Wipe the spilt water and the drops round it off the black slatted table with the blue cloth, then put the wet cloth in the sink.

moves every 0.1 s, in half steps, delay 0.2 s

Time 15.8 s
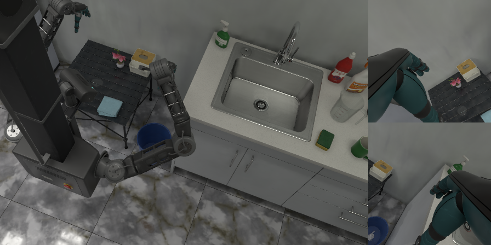C560 R507823489500600500535500594096t515488623i521606624m504606625r487607622e531844419 L406818564500600500465500406096t515512623i521394624m504394625r487393622e351841513

hold
B500503496
B500510486
B500519473
B500529460
B498539449
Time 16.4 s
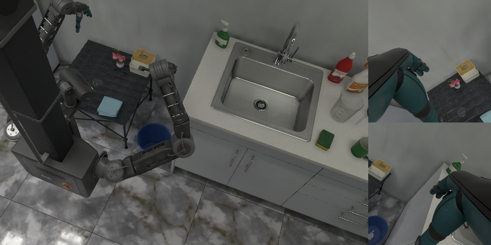C560 R507823487500600500537500593096t515488623i521606624m504606625r487607622e529844417 L408818565500600500463500407096t515512623i521394624m504394625r487393622e351841514

B496546439
B495551431
B492554426
B487556425
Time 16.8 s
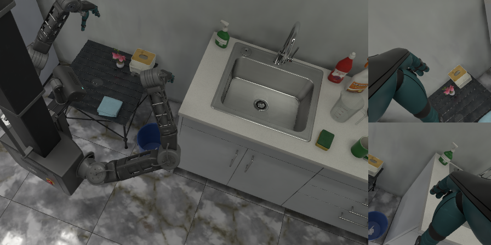C560 R501823474500600500552500586096t515488623i521606624m504606625r487607622e515844403 L416818567500600500448500414096t515512623i521394624m504394625r487393622e352841525

B484554425
B483551428
B482546434
B481539442
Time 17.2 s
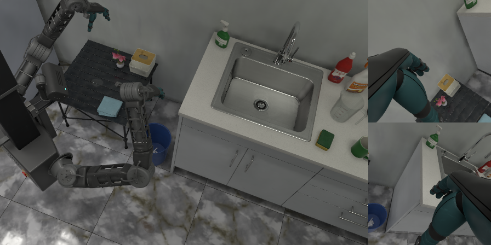C560 R488823453500600500570500572096t515488623i521606624m504606625r487607622e486844381 L426818563500600500430500428096t515512623i521394624m504394625r487393622e355841537

B483531451
B487523463
B491514476
B496506490
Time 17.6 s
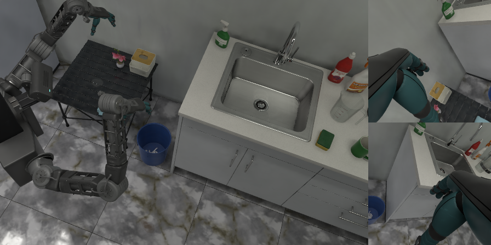C560 R475823437500600500581500559096t515488623i521606624m504606625r487607622e459844366 L432818555500600500419500441096t515512623i521394624m504394625r487393622e358841542

hold
hold
hold
hold
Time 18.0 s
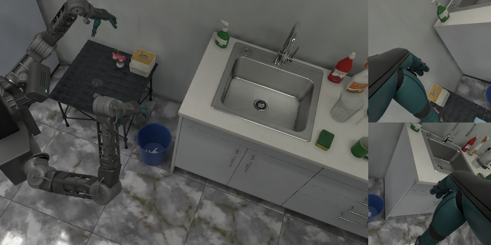C560 R473823434500600500582500557096t515488623i521606624m504606625r487607622e452844363 L433817554500600500418500443096t515512623i521394624m504394625r487393622e359841543

hold
hold
hold
L500520500500498500500t500496501i500505501m500505500r500505500
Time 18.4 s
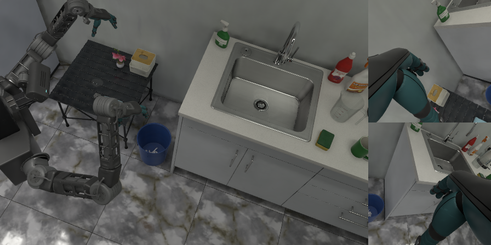C560 R473823434500600500582500557096t515488623i521606624m504606625r487607622e452844363 L433818554500600500418500443096t515512623i521394624m504394625r487393622e359841543

L499542498500496500500e489532525
L498564501500492500500i500507501m500505500r500505500e476542539
L497580502500488500500t500495500m500505500r500505500e462544547
L496596501500488500500t500490502i500504501m500502500e452542549
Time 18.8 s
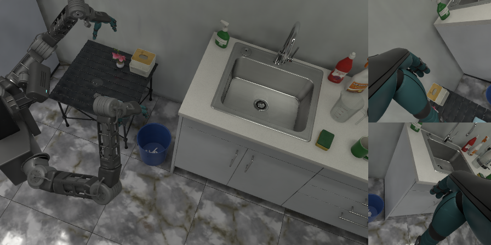C560 R473823434500600500582500557096t515488623i521606624m504606625r487607622e452844363 L433824554500600500419500441095t515508624i521399625m504398625r488398622e358845546

L497602500498488501500t500497500i500501500m500503500e444536545
L497604502498488501500t500491501i500506500m500503500e442526539
L495604506498486501500t500503499i500498499m500501500e447528533
L493604505499486498500t500503499i500498499e461540528
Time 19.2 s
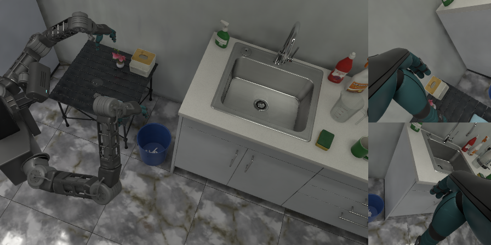C560 R473823434500600500582500557096t515488623i521606624m504606625r487607622e452844363 L432844554500600501425500434084t515502625i521404626m504402625r488402622e348853556

L494602499499488498500e472548523
L496604498500488500500t500502500e477550516
L497608500498488501500e478550513
L498608501498486501500
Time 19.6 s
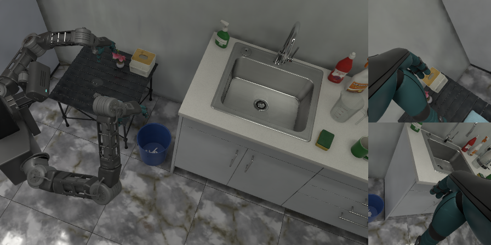C560 R473823434500600500582500557096t515488623i521606624m504606625r487607622e452844362 L431867554500600500432500427086t515504624i521403625m504402625r488402622e339862562

L498606501500486500500
L497606500500488500500
L496602498500488500500
L494604499500486500500e485538503
